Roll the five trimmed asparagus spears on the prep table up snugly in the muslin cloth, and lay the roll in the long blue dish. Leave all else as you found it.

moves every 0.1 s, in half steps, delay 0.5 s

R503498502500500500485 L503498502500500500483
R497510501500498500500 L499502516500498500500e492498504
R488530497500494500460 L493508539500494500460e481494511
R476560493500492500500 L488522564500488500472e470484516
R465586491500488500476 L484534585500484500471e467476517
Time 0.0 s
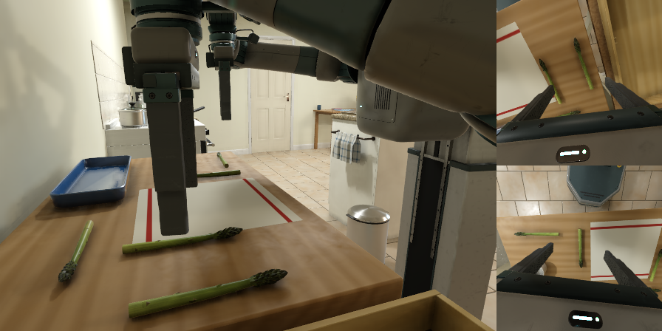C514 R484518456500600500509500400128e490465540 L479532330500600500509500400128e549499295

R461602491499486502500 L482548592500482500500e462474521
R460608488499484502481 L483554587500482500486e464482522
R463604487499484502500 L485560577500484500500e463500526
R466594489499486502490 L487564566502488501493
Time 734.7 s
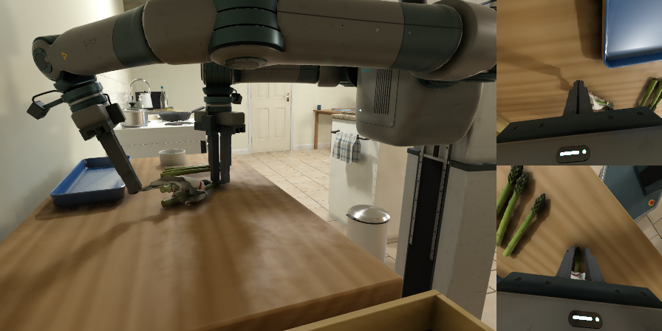C514 R481556431498600501579502438024e484480515 L441548393533594510471500596002e499478356

R503496499
hold
hold
hold
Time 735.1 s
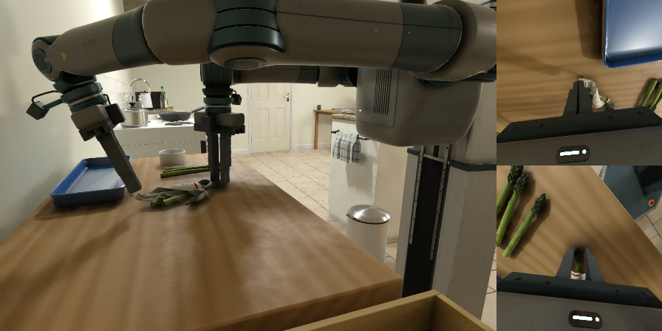C514 R480557431498600501579502438024e484481515 L441548393533594510471500596002e499478356

hold
hold
hold
hold
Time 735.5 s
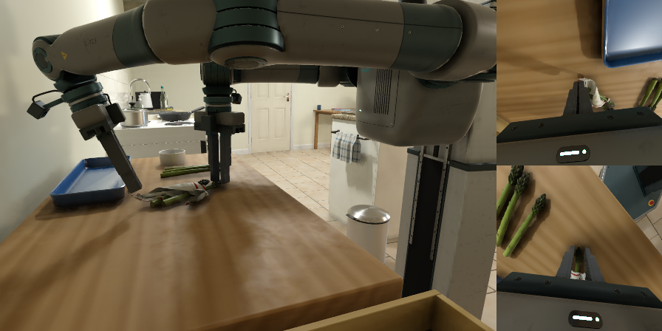C514 R480556431498600501579502438024e484480515 L441548393533594510471500596002e499478356

hold
hold
hold
hold
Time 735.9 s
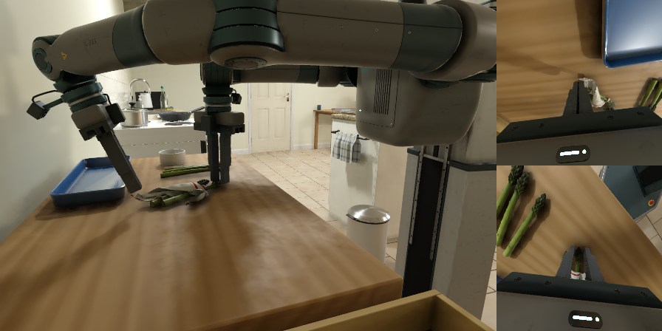C514 R480556431498600501579502438024e484480515 L441548393533594510471500596002e499478356

hold
hold
hold
hold
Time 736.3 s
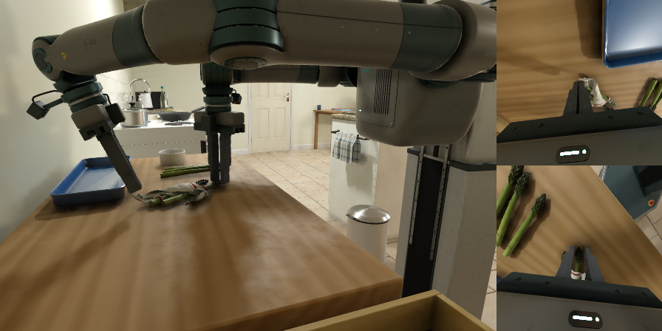C514 R480556431498600501579502438024e484480515 L441548393533594510471500596002e499478356

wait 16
R502500501
R501502498
R499504497
R498504496
R498504496
R498504496
hold
R501500498
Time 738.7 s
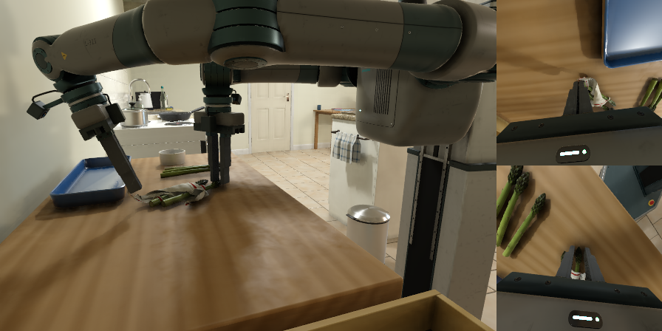C514 R480556431498600501579502438024e484481515 L441548393533594510471500596002e499478356

hold
hold
hold
R502498501500500500496
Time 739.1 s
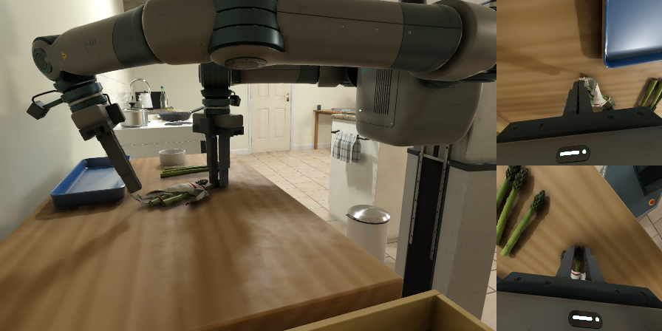C514 R480558430498600501579502438024e484481514 L441548393533594510471500596002e499478356

hold
R502498501500500500496
hold
R502498501500500500496
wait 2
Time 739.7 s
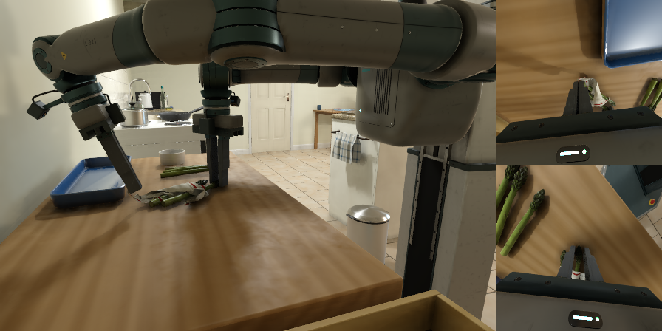C514 R480558430498600501579502438021e484481514 L441548393533594510471500596002e499478356

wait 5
R503498502
R508498506
R511498509
R511498512
R510498514
R510498514
R511498512
R511496512
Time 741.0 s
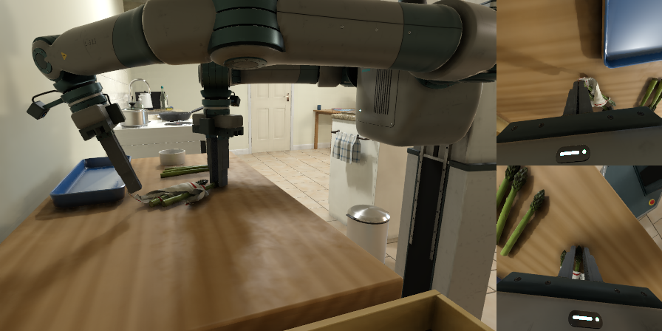C514 R480558430499600501579502438020e484481514 L441548393533594510471500596002e499478356

R513496513
R513496513
R511498512
R511498512
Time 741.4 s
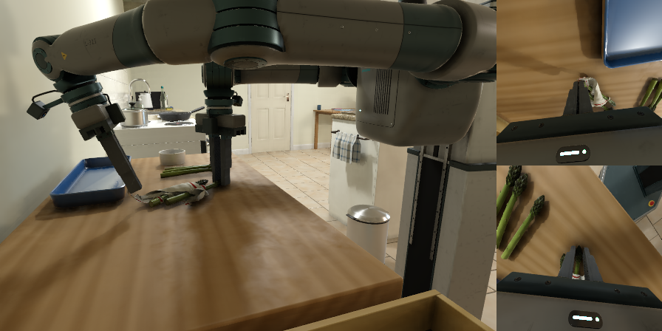C514 R481558432498600501579502438020e484481516 L441548393533594510471500596002e499478356

R511498512
R511498512
R511498512
R511498512
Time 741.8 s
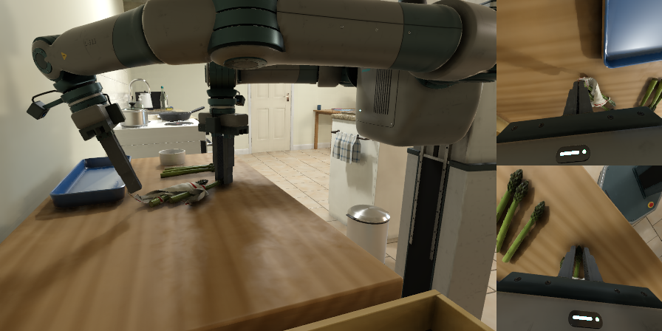C514 R483557434498600501579502438020e484481518 L441548393533594510471500596002e499478356

R514498512
R514498512
R511498512
R511496512
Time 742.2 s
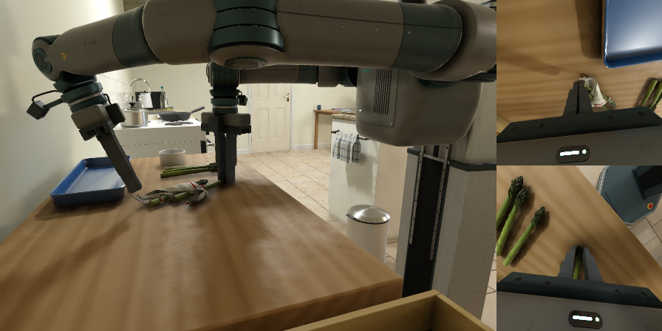C514 R484557436498600501579502438020e484481520 L441548393533594510471500596002e499478356

R511496512
R511496512
R510498514
R510498514
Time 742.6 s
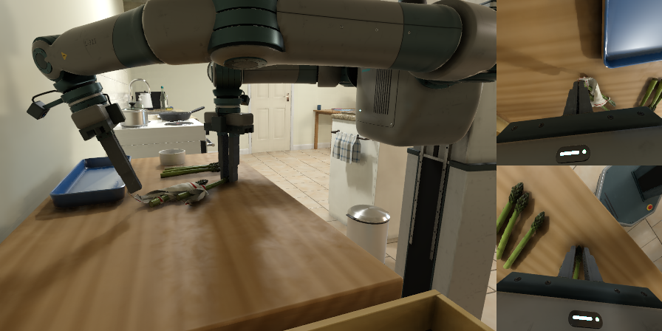C514 R486557438498600501579502438020e485481522 L441548393533594510471500596002e499478356

R511500512
R511500512
R511498512
R511498512
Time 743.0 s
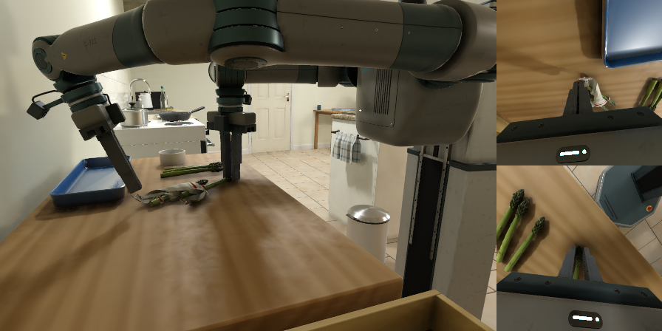C514 R488557440498600501579502438020e485481524 L441548393533594510471500596002e499478356

R511498512
R511498512
R511498512
R511496512
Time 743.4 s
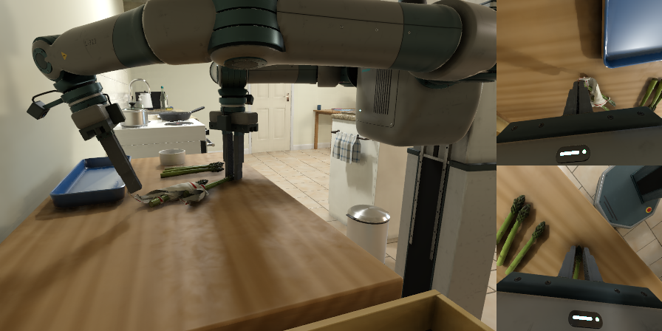C514 R489557442498600501579502438020e485481526 L441548393533594510471500596002e499478356

R511496512
R511496512
R512498511
R512498511
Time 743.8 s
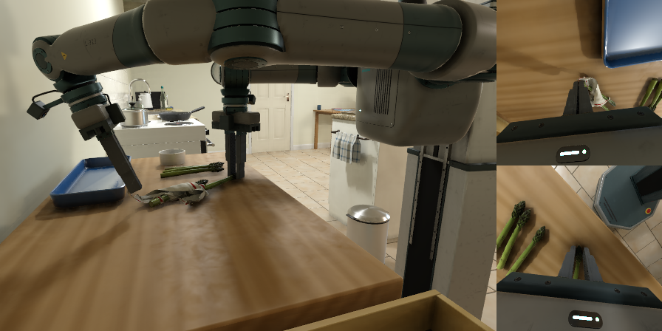C514 R490557444498600501579502438020e486481528 L441548393533594510471500596002e499478356

R512498511
R511498512
R509496511
R509496511
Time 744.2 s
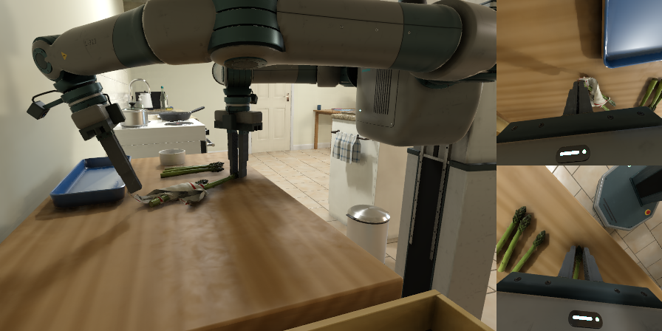C514 R492557446498600501579502438020e486481530 L441548393533594510471500596002e499478356

R511498512
R511498512
R512500511
R512498511
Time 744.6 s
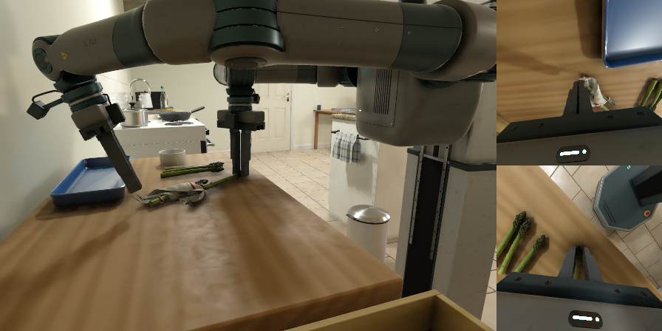C514 R494557448499600501579502438020e487481532 L441548393533594510471500596002e499478356

R512498511
R512498511
R512498511
R512498511
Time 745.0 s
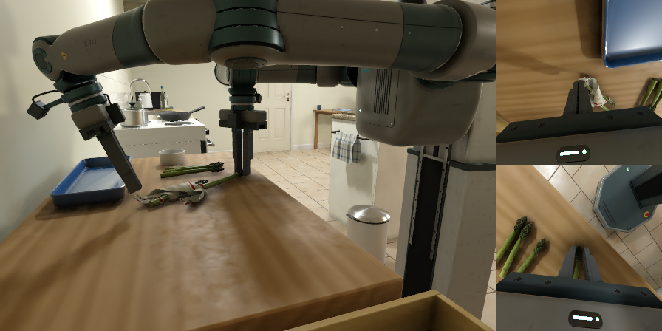C514 R495557450498600501579502438020e487481533 L441548393533594510471500596002e499478356

R511498512
R511498512
R511498512
R512498511
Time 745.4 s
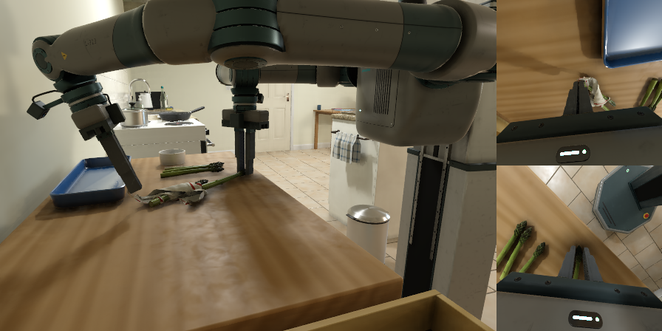C514 R497557452499600501579502438020e488481535 L441548393533594510471500596002e499478356

R512498511
R511498512
R508498510
hold
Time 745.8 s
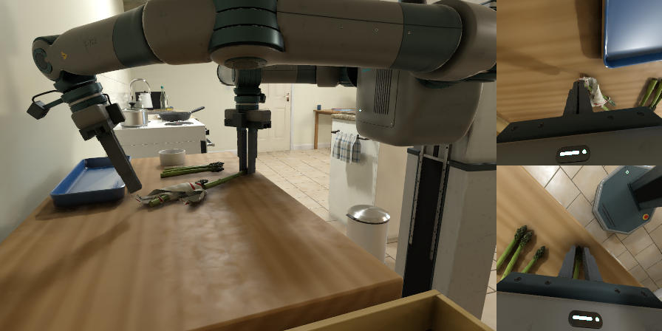C514 R498557454499600501579502438020e488481537 L441548393533594510471500596002e499478356

R503498502
hold
hold
hold
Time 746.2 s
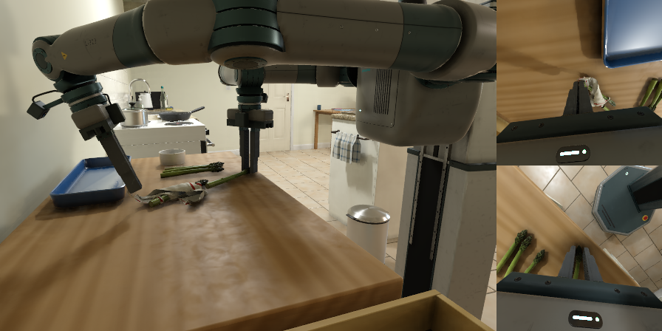C514 R500556456498600501579502438020e489481539 L441548393533594510471500596002e499478356

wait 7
R502482504499504502500
R501468506499508502500e504478512
R500460507499510502500e505472511
R502462508499510502500e506474513
R500470507499510502500e506480513
R500476507497510501500
